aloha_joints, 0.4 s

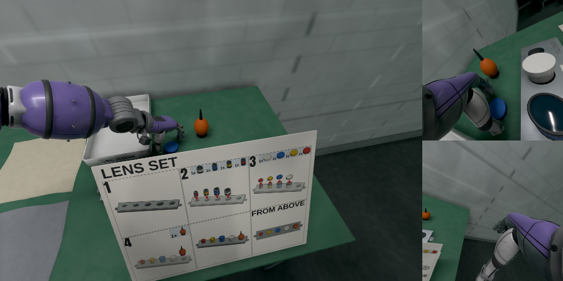R joints 21 128 31 114 114 -69 41, 411 -258 494, 0 0 -100, 100 0 0, 96, tips 15 -12 123, 21 106 124, 4 106 125, -13 107 122. L joints 102 57 -117 94 63 -21 26, 518 240 26, 0 0 -100, -87 50 0, 66, tips 15 -6 124, 24 -87 125, 6 -87 125, -10 -40 66. Torso joints 476. Base. Head 12 50. Camera 139 16 541, 63 13 -77, 21 -98 0
[1.781, 0.991, -2.048, 1.644, 1.107, -0.365, 0.457, 0.68, 0.015, -0.006, 0.124, 0.024, -0.087, 0.125, 0.006, -0.087, 0.125, -0.010, -0.040, 0.066, 0.365, 2.231, 0.543, 1.984, 1.988, -1.200, 0.709, 1.00, 0.015, -0.012, 0.123, 0.021, 0.106, 0.124, 0.004, 0.106, 0.125, -0.013, 0.107, 0.122, 0.476, 0.000, 0.000, 0.000, 0.209, 0.874]

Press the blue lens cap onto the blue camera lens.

[1.749, 0.975, -2.040, 1.616, 1.084, -0.346, 0.470, 0.69, 0.015, -0.006, 0.124, 0.024, -0.087, 0.125, 0.007, -0.087, 0.125, -0.010, -0.040, 0.065, 0.365, 2.231, 0.543, 1.983, 1.989, -1.200, 0.709, 1.00, 0.015, -0.012, 0.123, 0.021, 0.106, 0.124, 0.004, 0.106, 0.125, -0.013, 0.107, 0.122, 0.476, 0.000, 0.000, 0.000, 0.209, 0.873]
